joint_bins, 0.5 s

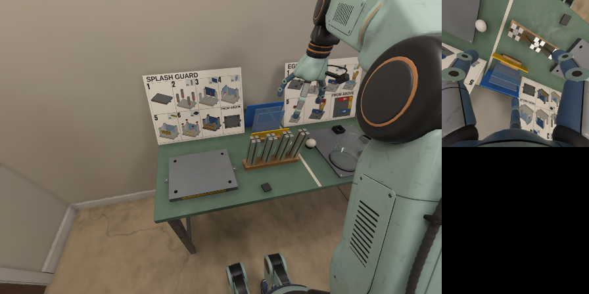R joints 20 16 66 4 87 -107, 489 -167 257, 0 0 -100, 6 100 0, 133, tips 0 -74 147, 64 37 147, -64 37 147. Torso joints 145. Base. Head -12 48. Camera 61 194 574, 65 -14 -74, -21 -98 0

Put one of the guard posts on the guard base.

115 114 153 125 116 205 175 128 135 128 116 121 128 140 121 128 128 128 128 128 128 128
